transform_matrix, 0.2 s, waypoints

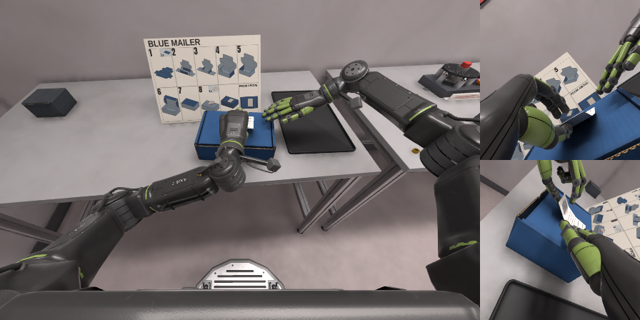R 563 -181 898, -4 20 -98, 6 98 19, 28, tips 56 104 74, 27 141 100, 4 153 102, -18 145 97, -40 122 85. L 522 -8 945, 75 -6 -65, -65 5 -76, 14, tips 15 -31 125, 24 -60 125, 6 -60 125, -10 -40 66, -21 -39 59. Base. Head 0 52. Camera 98 -1 1311, 61 0 -79, 0 -100 0
right matrix: -0.997 0.063 -0.041 0.563 0.054 0.979 0.196 -0.181 0.052 0.193 -0.980 0.898; gripper: 0.028; thumb: 0.056 0.104 0.074; index: 0.027 0.141 0.100; middle: 0.004 0.153 0.102; ring: -0.018 0.145 0.097; little: -0.040 0.122 0.085
left matrix: -0.084 -0.652 0.754 0.522 -0.996 0.053 -0.065 -0.008 0.002 -0.757 -0.654 0.945; gripper: 0.014; thumb: 0.015 -0.031 0.125; index: 0.024 -0.060 0.125; middle: 0.006 -0.060 0.125; ring: -0.010 -0.040 0.066; little: -0.021 -0.039 0.059
base: 0.000 0.000 0.000
head: -0.001 0.908

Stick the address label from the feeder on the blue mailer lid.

right gripper: 0.029; index: 0.027 0.144 0.096; middle: 0.004 0.153 0.103; ring: -0.018 0.144 0.098; little: -0.040 0.123 0.085
left matrix: -0.084 -0.672 0.736 0.522 -0.996 0.058 -0.061 -0.008 -0.002 -0.738 -0.674 0.937; index: 0.023 -0.060 0.125
